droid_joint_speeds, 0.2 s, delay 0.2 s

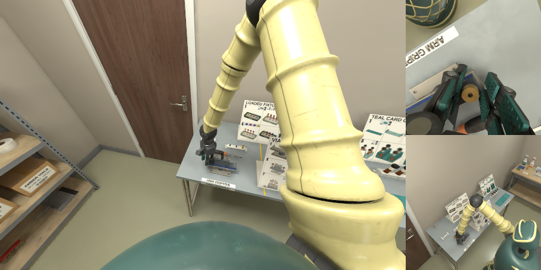R joints 133 5 10 122 -45 -15 -59, 607 -168 83, 1 0 -100, 96 27 1, 32. Torso joints 775. Camera 131 -21 749, 71 -18 -68, -24 -97 0

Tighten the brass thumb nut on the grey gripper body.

[0.00, 0.01, 0.00, 0.00, 0.00, 0.00, -0.01, 0.99, 0.000]
